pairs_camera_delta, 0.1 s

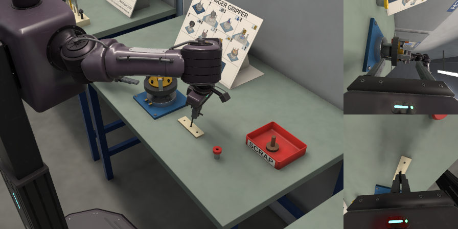R 84 -2 1410, -12 67 73, -54 57 -62, 4. L -146 -167 1581, 89 26 -38, -4 -78 -63, 86. Base. Camera 963, -4 -78 -63

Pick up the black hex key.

R: position x=+2 y=-4 z=-5 rotation rx=-0.2 ry=+0.1 rz=-0.1 grip=-4 | L: position x=+0 y=+0 z=+0 | base forward=+0 left=+0 turn_left=+0.0
